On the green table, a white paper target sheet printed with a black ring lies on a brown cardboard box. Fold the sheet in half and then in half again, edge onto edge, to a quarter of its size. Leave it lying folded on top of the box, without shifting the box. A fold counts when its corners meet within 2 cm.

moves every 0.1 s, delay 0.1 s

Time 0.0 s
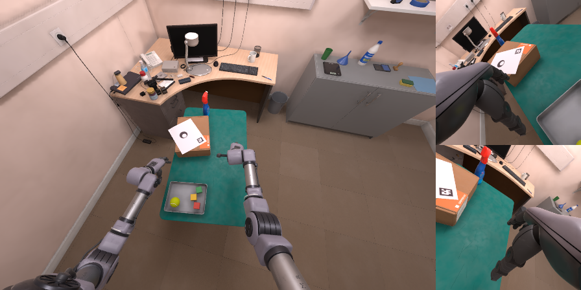C561 R522708345500600500525500597096t515488623i526605624m505606625r484606622l460602603e535633245 L419711320500600500475500403096t515512623i526395624m505394625r484394622l460398603e404648217

hold
R509496506504501498500 L502499501499502500500
R523491516511504496500 L506497501498506499500
R532486522516505495500 L509495502497509498500
R533483524518504495500 L509494502497509498500
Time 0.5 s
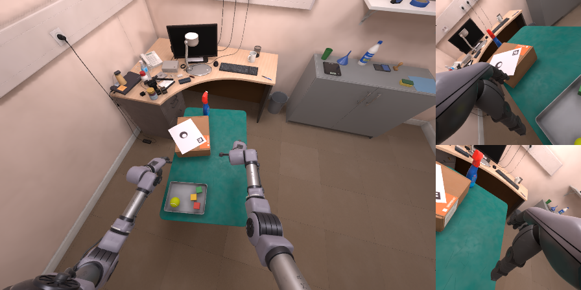C561 R529706350504599511528489595096t515488623i526605624m505606625r484606622l460602603e536633245 L420710320501600498470498405096t515512623i526395624m505394625r484394622l460398603e404648218

R531481522517503495500 L509494502497509499500
R530479520518502495500 L509494501497509499500
R527476519518500495500 L509494501497509498500
R524475517517498496500 L509494500498509498500
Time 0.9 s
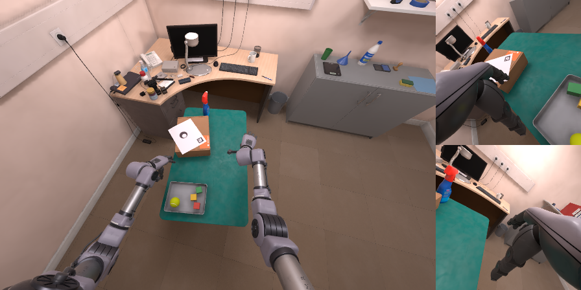C561 R544695362513591539529459586096t515488623i526605624m505606625r484606622l460602603e541635244 L425707320503600493455495411096t515512623i526395624m505394625r484394622l460398603e403647223

R521471516517496496500 L509493501498509498500
R519470514517495495500 L509493500498509498500
R516468512517494495500 L509492500499509497500
R514467510517493495500 L508492500499509497500
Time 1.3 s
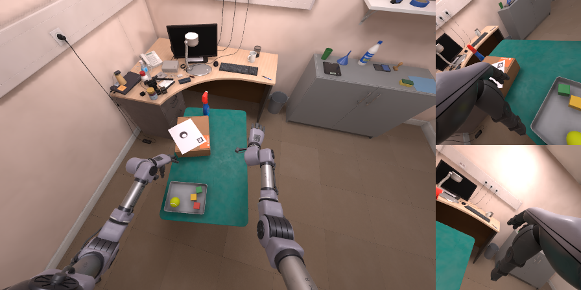C561 R552681369515577562519436575096t515488623i526605624m505606625r484606622l460602603e546636242 L429704320505599490443495418096t515512623i526395624m505394625r484394622l460398603e402646226

R512467508517493495500 L508493500499509498500
R511466506516493495500 L509492500499509498500
R510466503516493494500 L509492499500509497500
R509465501516492494500 L508492499500509497500
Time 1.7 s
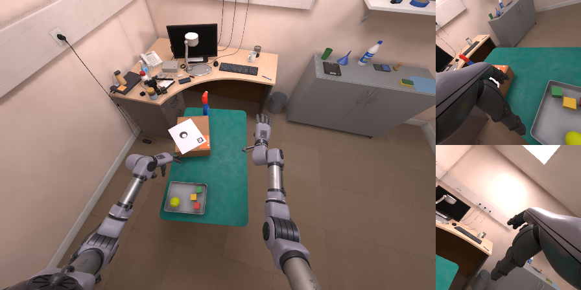C561 R556668373513561578508421560096t515488623i526605624m505606625r484606622l460602603e550637241 L432701320506599489433496426096t515512623i526395624m505394625r484394622l460398603e402646229

R507467498515491494500 L508492499500509498500
R505468496515491494500 L508491500500509498500
R503472493514490494500 L508491499500509497500
R502475491512488494500 L507491498500509497500
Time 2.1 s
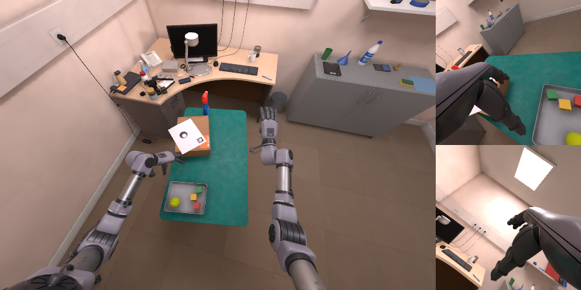C561 R559653372506540591493409541096t515488623i526605624m505606625r484606622l460602603e555638239 L436697320508599488423498436096t515512623i526395624m505394625r484394622l460398603e402645231

R499481489510486493500 L507491498500509497500
R497485487508485493500 L507491499501509497500
R496489485506484493500 L507490499501509497500
R495492484504483493500 L507490498501509497500
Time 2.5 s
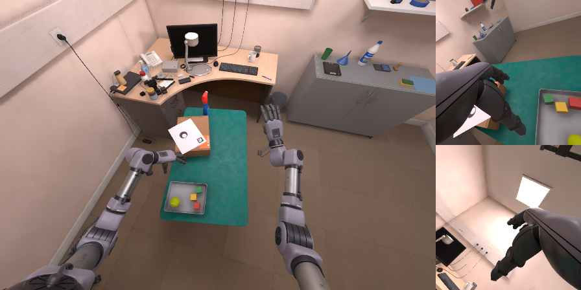C561 R557644366487527595474406523096t515488623i526605624m505606625r484606622l460602603e561639237 L440693319511599488414503449096t515512623i526395624m505394625r484394622l460398603e400644235

R495496483502483493500 L507491498501509497500
R495499481501483492500 L507491498501509497500
R496503480499484492500 L507490498502509497500
R497505479497484491500 L506490498502509497500
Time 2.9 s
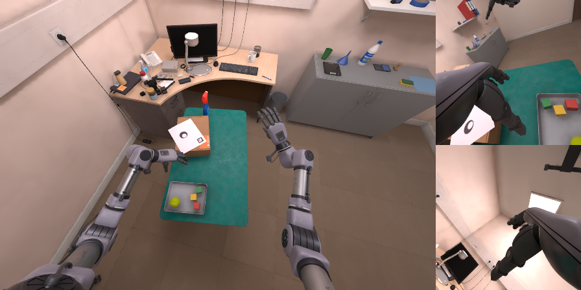C561 R554643358467528590459410513096t515488623i526605624m505606625r484606622l460602603e566639235 L443689318514598489408508461096t515512623i526395624m505394625r484394622l460398603e400643237

R499508478495484492500 L505491498501509497500
R501510478493485492500 L506491498502509497500
R503512477492486491500 L506490498502509497500
R504514476491487490500 L505490497502508497500
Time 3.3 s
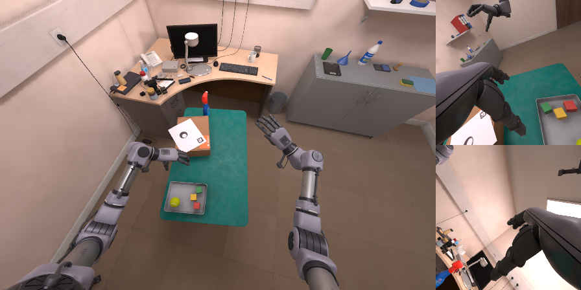C561 R554647349454539579446416510096t515488623i526605624m505606625r484606622l460602603e570639233 L445685317516598489405513473096t515512623i526395624m505394625r484394622l460398603e400642239

R506515476490488491500 L505490497502508497500
R508515475488488491500 L505490497502509496500
R510515475488489491500 L505490498502509496500
R511514476488491490500 L505490498502508497500
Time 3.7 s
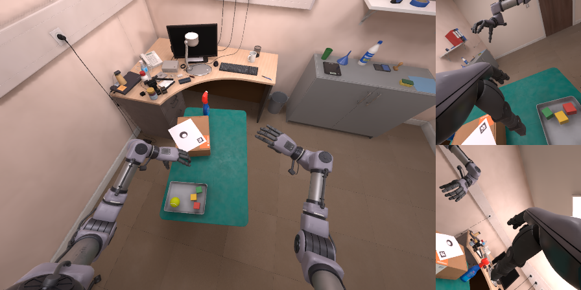C561 R557655337448558563433427512096t515488623i526605624m505606625r484606622l460602603e574639231 L447681316520598490403518486096t515512623i526395624m505394625r484394622l460398603e399641241

R514515475487492490500 L505490497502508497500
R515514475486493491500 L504490497503508496500
R517513475485493490500 L504490497503509496500
R518512475485494490500 L504490497503509497500
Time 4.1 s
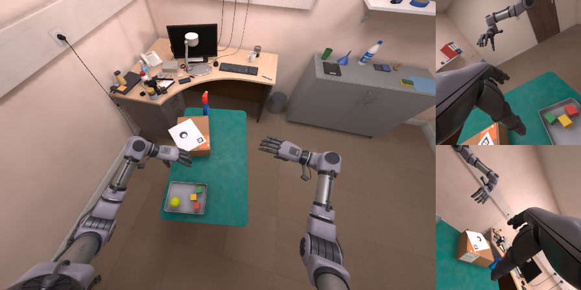C561 R564663324453578540420443517096t515488623i526605624m505606625r484606622l460602603e579638228 L450675315524597492403524501096t515512623i526395624m505394625r484394622l460398603e398640243

R520511475485496490500 L504490498503508497500
R521511474485497490500 L503490497503508496500
R521509474485497490500 L503490496502508496500
R522507474484498490500 L503490497502508496500
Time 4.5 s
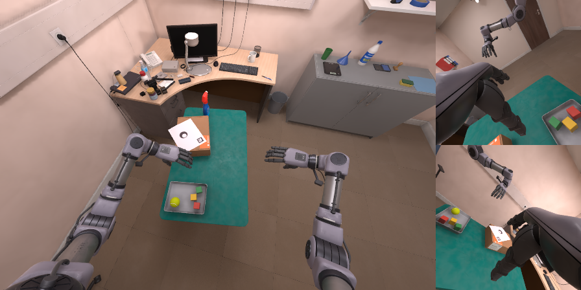C561 R573668311464591519412460524096t515488623i526605624m505606625r484606622l460602603e582637226 L452671313528596493405529514096t515512623i526395624m505394625r484394622l460398603e398639245

R517504481488499492500 L503493498502506497500
R508502492 L501497499
hold
L500500500500500500500
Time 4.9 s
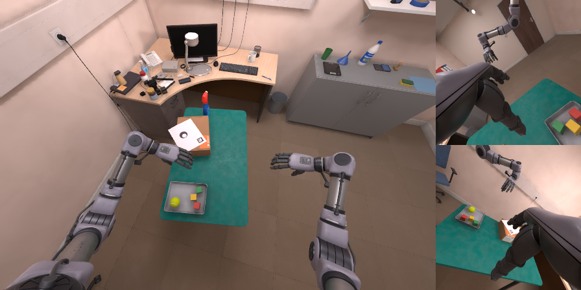C561 R578669306470595509409469527096t515488623i526605624m505606625r484606622l460602603e583637226 L452669313530595493407531520096t515512623i526395624m505394625r484394622l460398603e398639246

R499500500
hold
Lt501500500i500499500
Lt520488503i501493497m500496500r500499500
Lt550458495i502483492m500486497r499491497l499498499
Lt559428477i504468479m500466488r498484494l498491494
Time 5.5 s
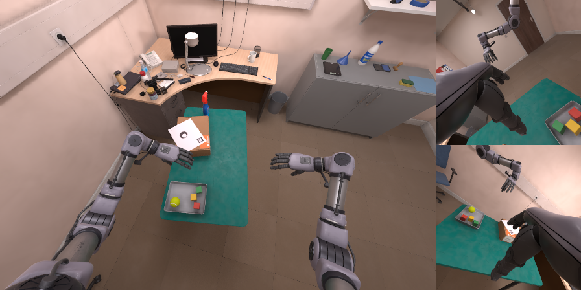C561 R578669306470595509409469527096t515488623i526605624m505606625r484606622l460602603e583637226 L452669313530595493407531520096t526507625i526392624m505392625r484393622l460398603e398639246

Lt536410458i503470478m500466485r497470483l497485488
Lt495420455m500471482l496484486
Li501491491r498484488l497489489
Li501495494m500491491r499492492
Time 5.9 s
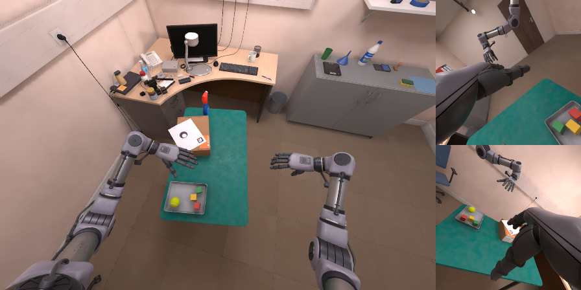C561 R578669306470595509409469527096t515488623i526605624m505606625r484606622l460602603e583637226 L452669313530595493407531520036t572409581i530363604m505353608r481364606l457383592e398639246

Lt490493497r499493493
Rt501500500i500501500 Lt496498499i500496496l499497497
Rt520512503i501507497m500504500r500501500 Lm500499499r500497497
Rt550542495i502517492m500514497r499509497l499502499
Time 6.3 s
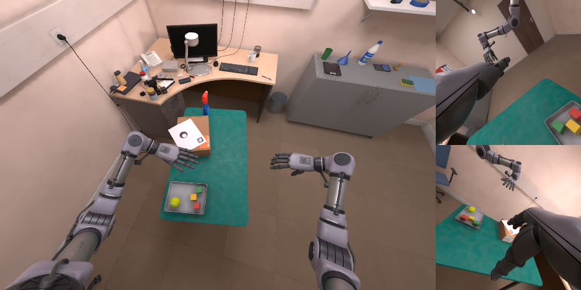C561 R578669306470595509409469527096t515488623i526606624m505606625r484606622l460602603e583637226 L452669313530595493407531520028t557397575i530361602m505347602r480356598l456381589e398639246

Rt559572477i504532479m500534488r498516494l498509494 Li500497496r500500499l500498497
Rt536590458i503530478m500534485r497530483l497515488 Li500497496
Rt495580455m500529482l496516486 Ll500500499
Ri501509491r498516488l497511489
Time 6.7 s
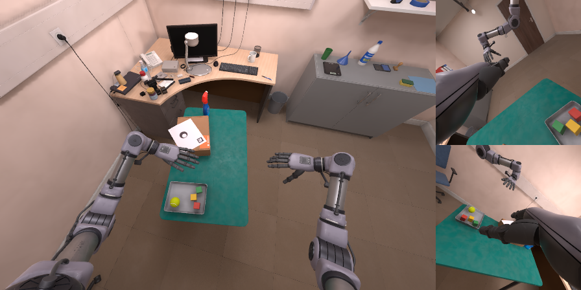C561 R578669306470595509409469527066t579553604i529632609m505637616r482623615l459610598e583637226 L452669313530595493407531520029t556396574i530359599m505347602r480356598l456378585e398639246

Ri501505494m500509492r499509492 Li500497496
Rt490507497m500505495r499507492
Rt495503499i500504496l499503497 B501500501
Rr500503497 Li500498497 B504497505
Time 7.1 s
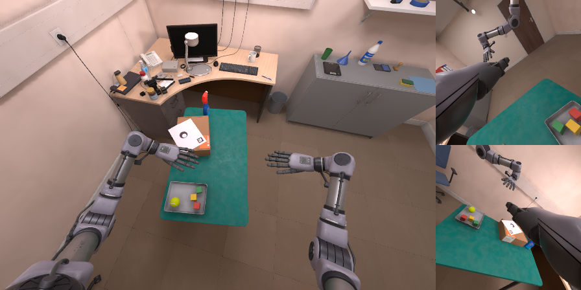C561 R578669306470595509409469527028t558603575i530639602m505653602r480643600l456619589e583637226 L452669313530595493407531520029t556396574i530358599m505347602r480355597l456378585e398639246

B510493513
Rt502499500i500503496l500502497 B518488523
Rt501499500r500501498 Li500497496 B526483533
Rr500499500l500500499 B532479541
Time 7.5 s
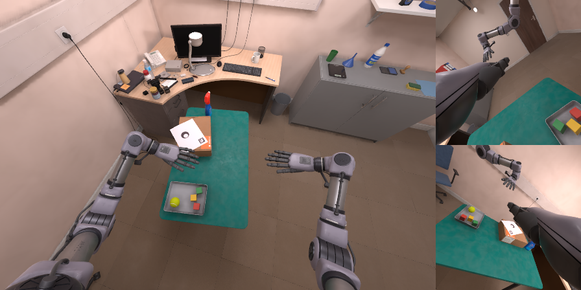C561 R578669306470595509409469527029t556604574i530642599m505654602r480646597l456622586e584637228 L452669313530595493407531520029t556396574i530359599m505347602r480355597l456378585e398639246

Rt499500500i500504495 B537476548
Rt499501500 Li500497497 B543473556
B549470562
Li500498497 B554468567
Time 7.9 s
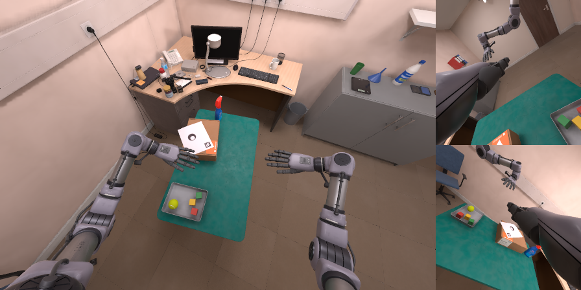C561 R578669306470595509409469527030t556604574i530643597m505654602r480644597l456622585e585637230 L452669313531595493407531520030t556396574i530357597m505347602r480355597l456378585e399639246

Ri500502497 B556466571
Rt501500500 Li500501501 B557465573
B560464576
B561464576
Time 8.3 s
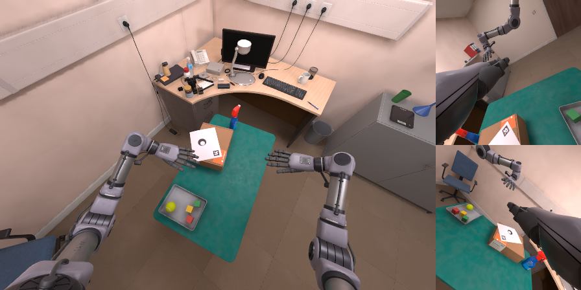C561 R578669306470595509409469527030t557604574i530643597m505654602r480644597l456622585e585637231 L452669312531595493407531520030t556396574i530356596m505347602r480355597l456378585e399639246

R500499501t497501500i500502497 B559465574
Rt496501500 B559465574
Rt497501500i500502497 B555467570
Rt501500500i500502498 B553468567
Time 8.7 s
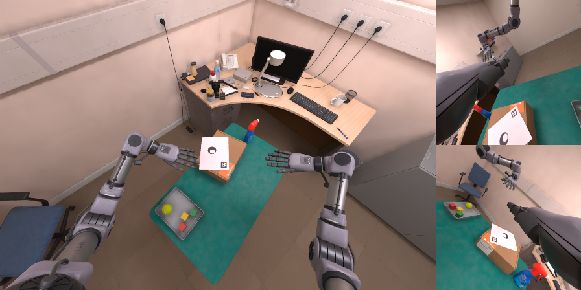C561 R578669306470595509409469527029t554605574i530643598m505654602r480644597l456622585e585637231 L452669313531595493407531520030t556396574i530357597m505347602r480355597l456378585e399639246

B548470561
Ri500502497 B542474553
Ri500501498 B537476548
Ri500500499 B530481539
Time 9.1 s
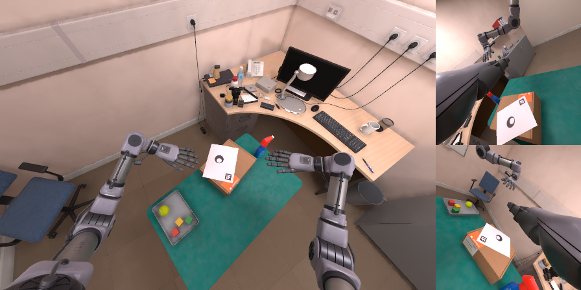C561 R578669306470595509409469527030t556604574i530644596m505654602r480644597l456622585e584637229 L452669313531595493407531520030t556396574i530357597m505347602r480355597l456378585e398639246

Ri500499501 B524484531
B517489522
B510493514
hold
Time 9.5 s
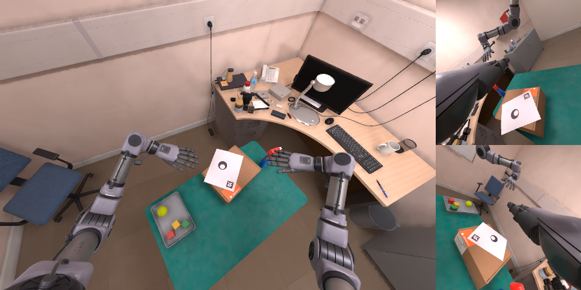C561 R578669306470595509409469527030t556604574i530644596m505654602r480644597l456622585e583637226 L453669313531595493407531520030t556396574i530357597m505347602r480355597l456378585e398639246

hold
hold
hold
hold
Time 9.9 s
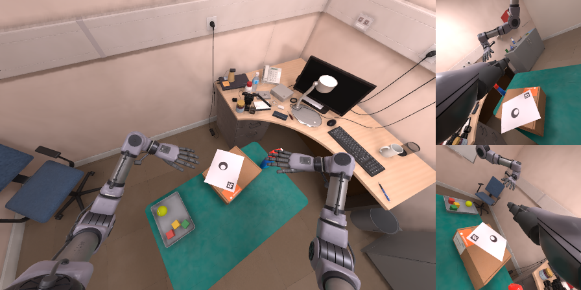C561 R578669306470595509409469527029t556604574i530643597m505654602r480644597l456622585e583637226 L452669313530595493407531520030t556396574i530357597m505347602r480355597l456378585e398639246

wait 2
R500503500 L500503500
R500507500e500507500 L500507500e500507500
R500511500e500513500 L500511500e499513500
R500515500e500517500 L500515500e499516500
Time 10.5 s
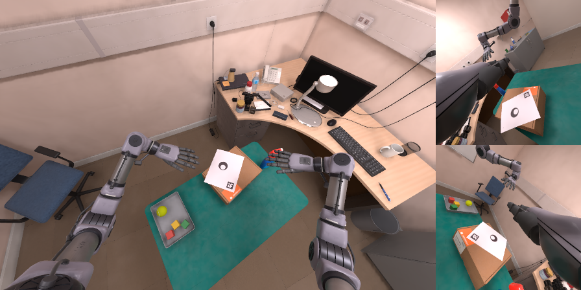C561 R578669306470595509409469527029t556604574i530643597m505654602r480644597l456622585e583637226 L452669313530595493407531520030t556396574i530357597m505347602r480355597l456378585e398639246

R500518500e500518500 L500518500e500518500
R500522500e499520500 L500522500e501520500
R500526500e499521500 L500526500e502522499
R500524500e499521500 L500524500e502521499
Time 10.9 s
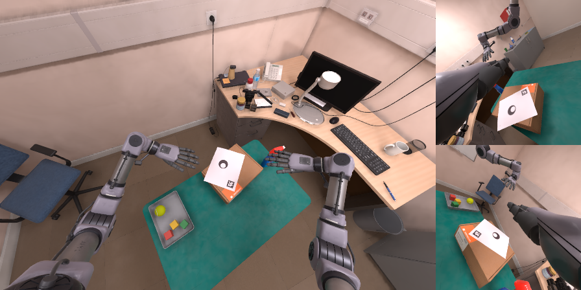C561 R578671306470595509409469527029t556604574i530643597m505654602r480644597l456622585e583637226 L452671313530595493407531520030t556396574i530357597m505347602r480355597l456378585e399639246

R500521500e500521500 L500521500e500521500
R500519500e500521500 L500519500e499520500
R500520500e500521500 L500520500e499521500
R500520500e500520500 L500520500e500520500
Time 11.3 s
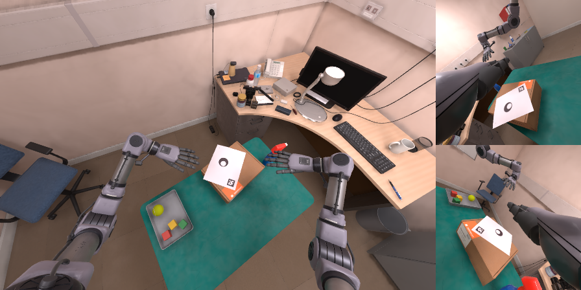C561 R578671306470595509409469527029t556604574i530643597m505654602r480644597l456622585e583637226 L452671313530595493407531520030t556396574i530357597m505347602r480355597l456378585e399639246

R500521500e500520500 L500521500e500520500
R500520500e500520500 L500520500e500520500
R500519500e500520500 L500519500e499520500
R500520500e500520500 L500520500e500520500
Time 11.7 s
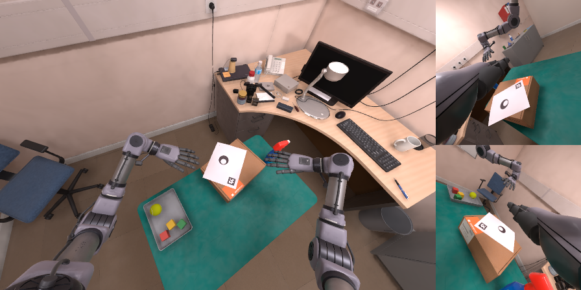C561 R578671306470595509409469527029t556604574i530643597m505654602r480644597l456622585e583636226 L452671313530595493407531520030t556396574i530357597m505347602r480355597l456378585e399638246

R500520500e500520500 L500520500e500520500
R500520500e500520500 L500520500e500520500
R500519500e500520500 L500519500e499520500
R500520500e500520500 L500520500e500520500
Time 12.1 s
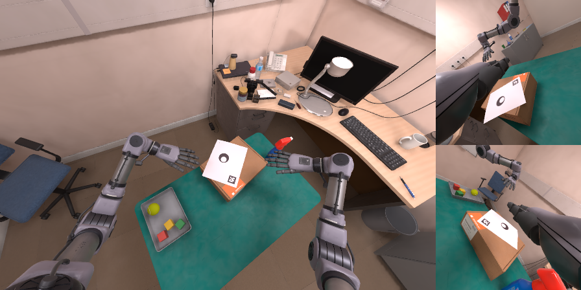C561 R578671306470595509409469527029t556604574i530643597m505654602r480644597l456622585e583636226 L452671313530595493407531520030t556396574i530357597m505347602r480355597l456378585e399638246

R500520500e500520500 L500520500e500520500
R500519500e500520500 L500519500e500519500
R500519500e500520500 L500519500e500520500
R500520500e500520500 L500520500e500520500
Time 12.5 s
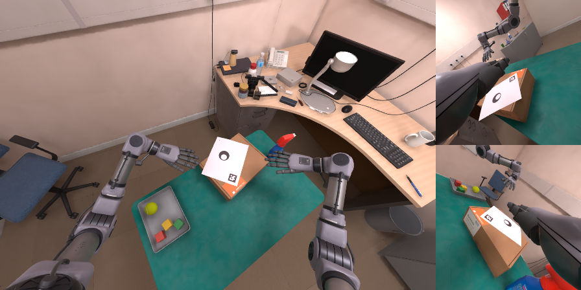C561 R578671306470595509409469527029t556604574i530643597m505654602r480644597l456622585e583636226 L452671313530595493407531520030t556396574i530357597m505347602r480355597l456378585e399638246

R500521500e500521500 L500521500e500521500
R500520500e500520500 L500520500e500520500
R500520500e500521500 L500520500e500520500
R500520500e500520500 L500520500e500520500
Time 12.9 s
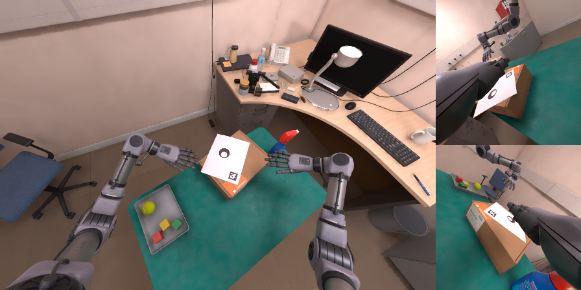C561 R578671306470595509409469527029t556604574i530643597m505654602r480644597l456622585e583637226 L452671313530595493407531520030t556396574i530357597m505347602r480355597l456378585e399639246

R500520500e500520500 L500520500e500520500
R500520500e500520500 L500520500e500520500
R500519500e500520500 L500519500e500520500
R500519500e500520500 L500519500e499520500
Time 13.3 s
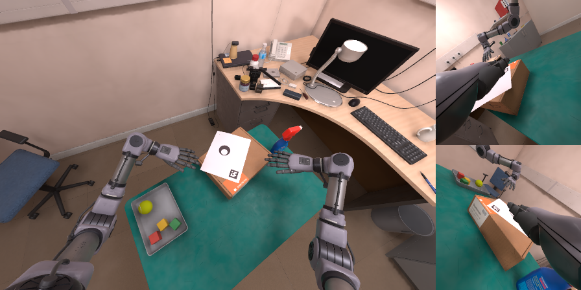C561 R578671306470595509409469527029t556604574i530643597m505654602r480644597l456622585e583636226 L452671313530595493407531520030t556396574i530357597m505347602r480355597l456378585e399638246

R500517500e501520500 L500517500e498519501
R500513500e501519500 L500513500e497517501
R500509500e501512500 L500509500e498512501
Re500505500 Le500505500
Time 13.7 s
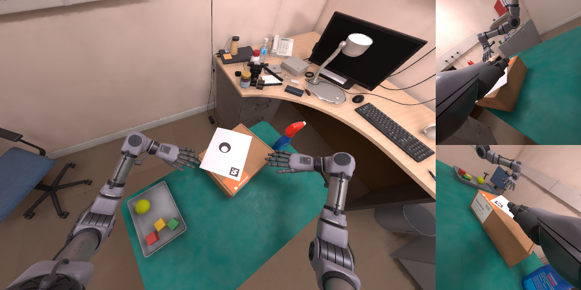C561 R578669306470595509409469527029t556604574i530643597m505654602r480644597l456622585e583636226 L452669313530595493407531520030t556396574i530357597m505347602r480355597l456378585e398638246

hold
hold
hold
L511505500500492499500
R500501500 L523508501500484498500
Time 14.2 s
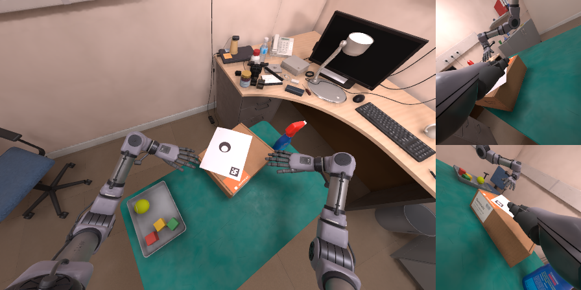C561 R578669306470595509409469527029t556604574i530643597m505654602r480644597l456622585e584637225 L454670313531595495406532516030t556396574i530357597m505347602r480355597l456378585e398640245

L528509500500481498500
L528508500500481497500
L527507500501481497500
L526508500501482498500
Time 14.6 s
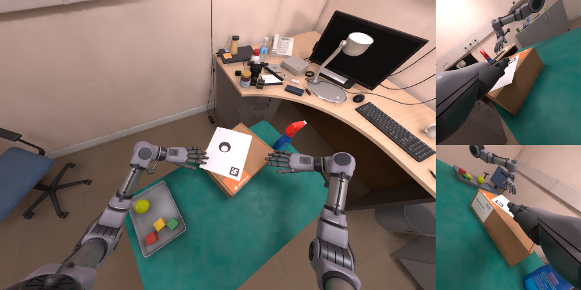C561 R578669306470595509409469527029t556604574i530643597m505654602r480644597l456622585e583637226 L465673313535594502407535492030t556396574i530357597m505347602r480355597l456378585e403645238

L528509500501481498500
L528508500501481498500
L528508500500481498500
L527510500500482498500
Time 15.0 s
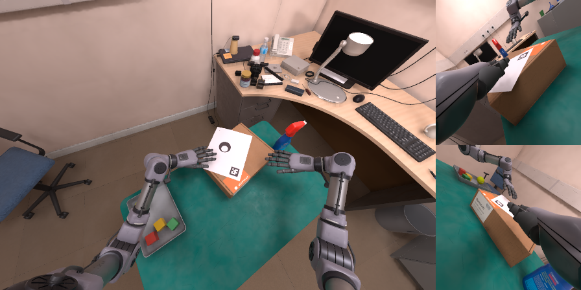C561 R578669306470595509409469527029t556604574i530643597m505654602r480644597l456622585e583637226 L477676314535593513414537466030t556396574i530357597m505347602r480355597l456378585e418652226

L525517500501484498500
L521522500501486498500
L512520500500492499500
L503513500
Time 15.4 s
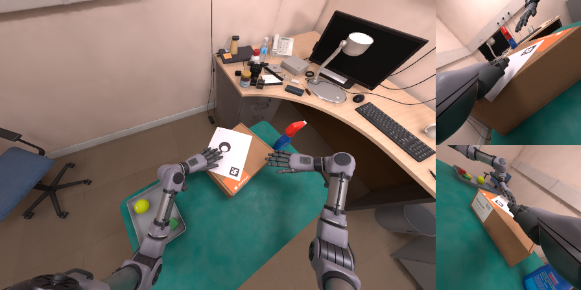C561 R578669306470595509409469527029t556604574i530643597m505654602r480644597l456622585e583637226 L487684314534592521425540447030t556396574i530357597m505347602r480355597l456378585e440655214

L499508501
L499505500501500500500
Lr500500501
hold
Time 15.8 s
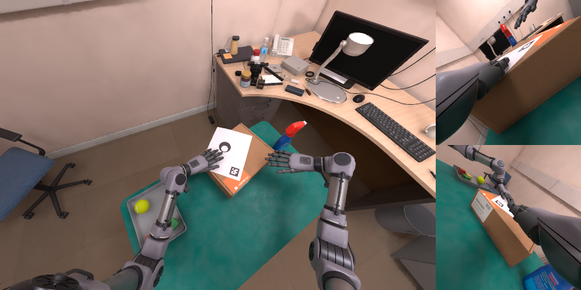C561 R578669306470595509409469527029t556604574i530643597m505654602r480644597l456622585e583637226 L487687315535591522425541448030t556396574i530356596m505346600r480354596l456378585e440655214

Lm500501502
Lr500502502
Li500501501m500502503r500501501
R497501500 L498502500499502501500r500502501
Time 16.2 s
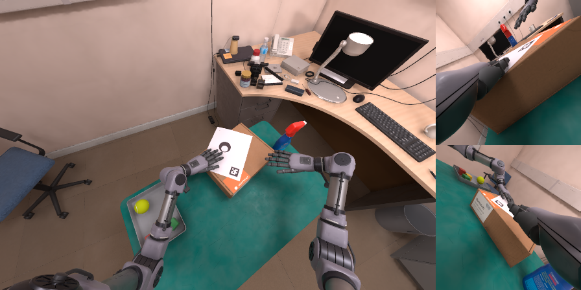C561 R578669306470595509409469527029t556604574i530643597m505654602r480644597l456622585e583637226 L487687315535591522425541448031t556396574i530356596m505345601r480354597l456378585e440655214

R493501500500501500500 L495502502499506501500r500502502
R488502499 L492501503499510501500m500503503
R487503499500501500500 L491501504499512501500i500502502
R488503499500501500500 L492502504499513501500r500502503
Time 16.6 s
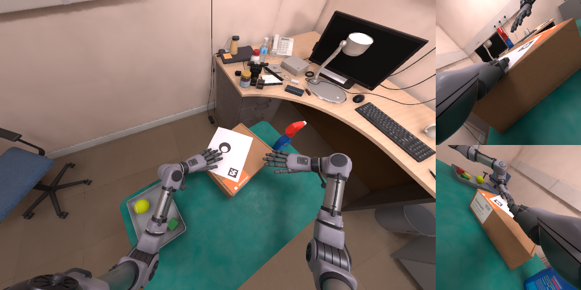C561 R574670306470595509409469528029t556604574i530643597m505654602r480644597l456622585e581639224 L484686316537591517419541457031t556396574i530356596m505346601r480355597l456378585e433655220

R488502499500501500500 L493502504499514501500m500503504
R488502498500501500500 L493502505499515501500m500504504r500503503
R488503498500501500500 L492502506499515501500
R488502499500502500500 L493502506499516501500m500503503
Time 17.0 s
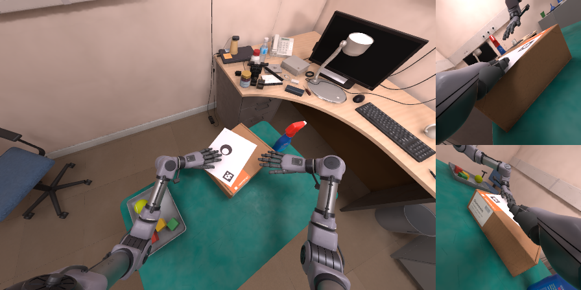C561 R569671306471595510410469530029t556604574i530643597m505654602r480644597l456622585e577642223 L482686318540591510412541475030t556396574i530357597m505346601r480355597l456378585e426653231

R488502499 L494502507499517501500m500504504
R488503499 L495502507499517501500
R488502499500501500500 L496502508499518501500
R488502499 L498502508499518502500r500503503
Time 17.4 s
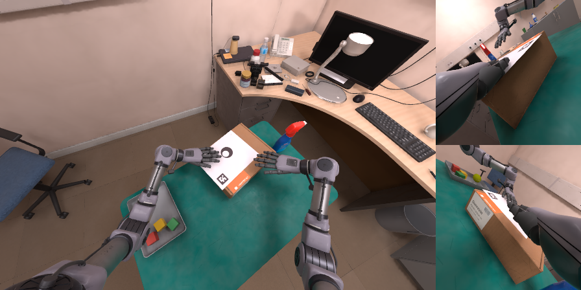C561 R564672306471595510410469531029t556604574i530643597m505654602r480644597l456622585e574643222 L480686321541591501409541495030t556396574i530357597m505346601r480355597l456378585e425650241

R488503498500501500500 L499502508500518502500
R488502498500501500500 L501502507500518502500m500504505
R488502499500502500500 L502502506499517502500i500501502r500503504
R489502499 L503502506499515502500
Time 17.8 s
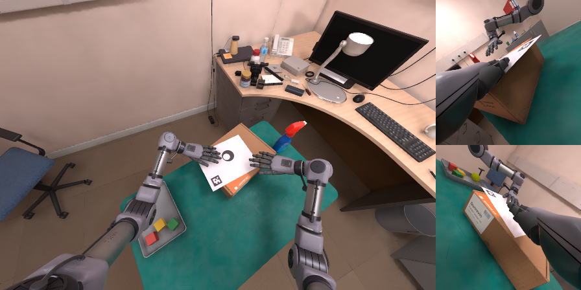C561 R558673305471595511411469533029t556604574i530643597m505654602r480644597l456622585e568646220 L480686324540591489411541521030t556396574i530357597m505347602r480356598l456378585e431643259

R488503498 L503502506500515502500
R488503498500501500500 L504502505500515502500r500502503
R488502499 L505502504500514502500i500501501r500502502
R488502499499501501500 L506502503500513503500i500501500r500501501
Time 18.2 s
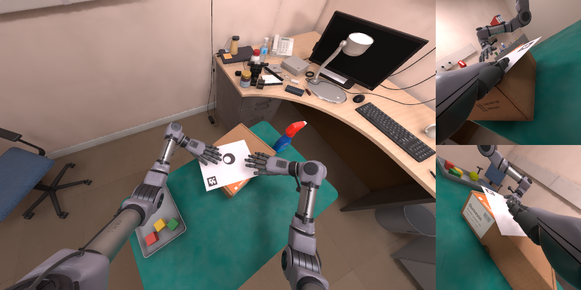C561 R553674305472595512411469534029t556604574i530643597m505654602r480644597l456622585e563647219 L481686327538591481418542538030t556396574i530357598m505347602r480356598l456378585e438635271

R488502498499502501500 L506502503500512503500i500500499m500503504r500502502
R491502498 L505502502501509502500i500501500
R495501499 L503502500501505502500
Lm500504505r500502502
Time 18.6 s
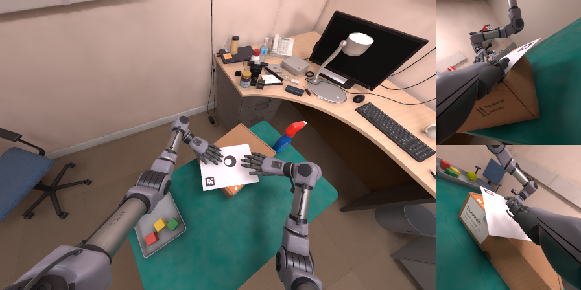C561 R549674305471595511412469536029t556604574i530643597m505654602r480644597l456622585e559648219 L483686328534591477423542548030t556396574i530357597m505346602r480355598l456378585e444628279

Li500500501m500505505r500502501
Lm500506506
Lr500502502
Lm500504503r500503503
